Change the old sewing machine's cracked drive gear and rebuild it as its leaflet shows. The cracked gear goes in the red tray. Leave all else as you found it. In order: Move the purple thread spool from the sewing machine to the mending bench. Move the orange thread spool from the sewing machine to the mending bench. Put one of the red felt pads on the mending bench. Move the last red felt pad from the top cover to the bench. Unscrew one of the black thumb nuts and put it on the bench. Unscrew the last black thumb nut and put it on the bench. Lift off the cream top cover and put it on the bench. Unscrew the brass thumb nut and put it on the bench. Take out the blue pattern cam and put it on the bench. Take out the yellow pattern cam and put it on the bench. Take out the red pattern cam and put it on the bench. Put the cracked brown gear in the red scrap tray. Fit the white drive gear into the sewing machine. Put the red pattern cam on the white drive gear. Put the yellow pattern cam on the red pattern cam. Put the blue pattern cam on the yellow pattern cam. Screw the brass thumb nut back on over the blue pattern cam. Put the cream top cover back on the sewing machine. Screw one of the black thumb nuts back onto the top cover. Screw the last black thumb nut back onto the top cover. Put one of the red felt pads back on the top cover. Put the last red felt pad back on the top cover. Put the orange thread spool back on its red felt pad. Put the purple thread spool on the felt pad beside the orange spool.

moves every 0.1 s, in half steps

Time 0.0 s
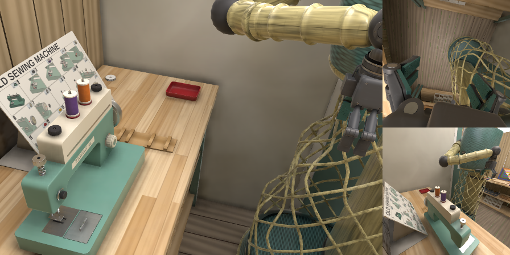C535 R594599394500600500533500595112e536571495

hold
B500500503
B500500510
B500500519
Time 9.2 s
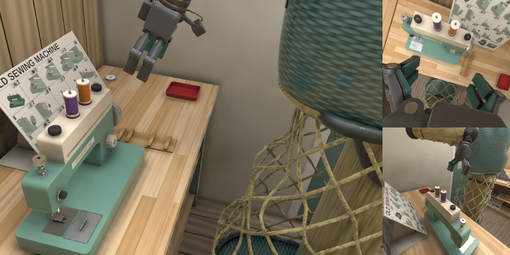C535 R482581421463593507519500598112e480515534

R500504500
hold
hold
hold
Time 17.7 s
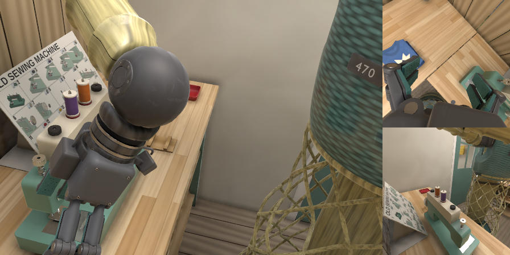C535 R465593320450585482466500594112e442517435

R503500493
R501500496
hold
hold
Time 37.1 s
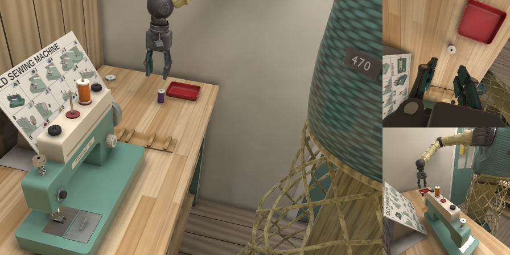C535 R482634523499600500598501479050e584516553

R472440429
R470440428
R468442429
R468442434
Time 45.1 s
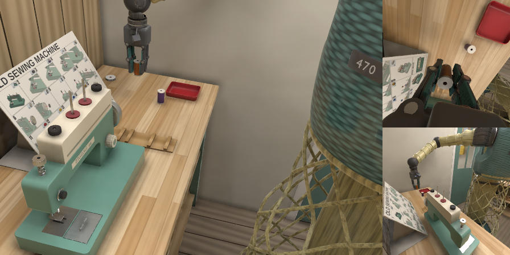C535 R465634526500600499598500479026e568520554

R511560560
R508556546
R506554533
R505552519
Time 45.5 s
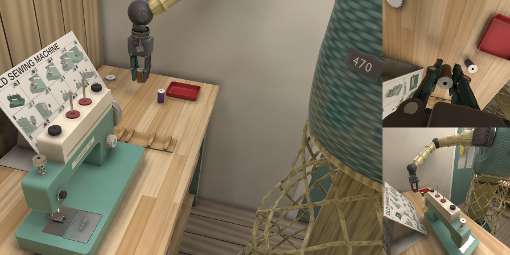C535 R466648537500600499598500479026e566522554

R504550510
R503548503
R503548499
R504546495
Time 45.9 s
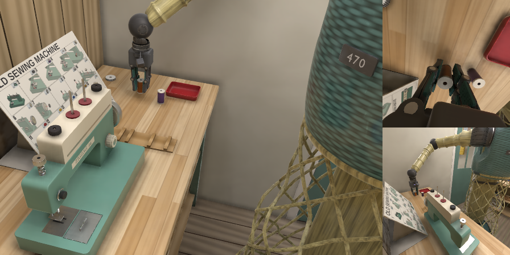C535 R466660539500600499598500479026e561524553

R506542491
R504530491
R506518491
R506506491
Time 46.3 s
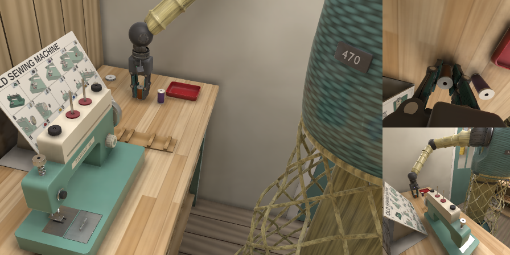C535 R466666539499600500598500479026e557525553

hold
hold
R503502493
R500502496501500498523
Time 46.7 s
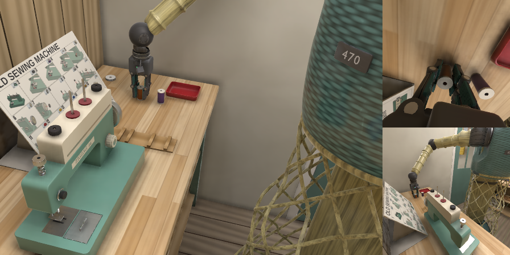C535 R466666538499600500598501479026e557525553

hold
hold
hold
hold
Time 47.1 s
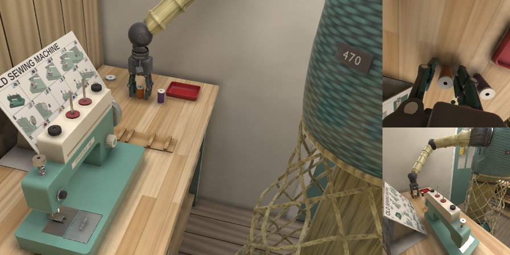C535 R465666539500600500598500479050e556525553

hold
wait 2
R505504493
hold
hold
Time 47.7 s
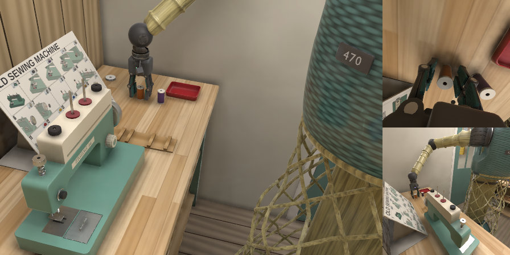C535 R465667538500600500598500479050e556525553

hold
R504484495
R504466495
R504452495
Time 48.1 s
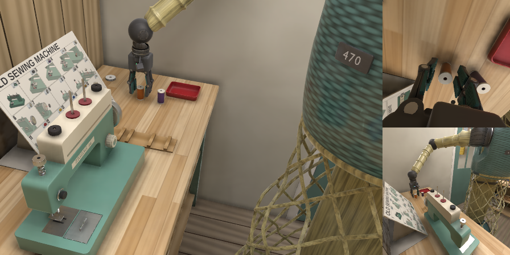C535 R466661539500600500598500479050e559524553

R503442493
R504436491
R506436485
R503438477
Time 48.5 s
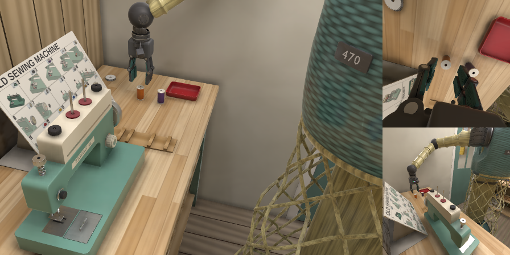C535 R466647537499600500598501479050e567521554

R498440467
R495440448
R492438432
R494438422
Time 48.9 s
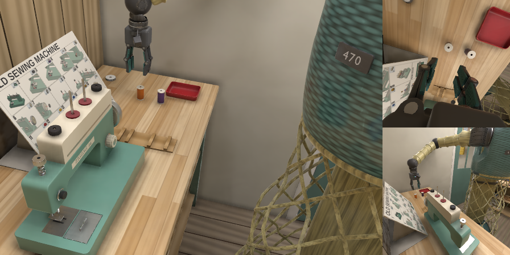C535 R465633526499600501598501479050e571520554

R494440418
R493440420e472498500
R492440422
R492438424
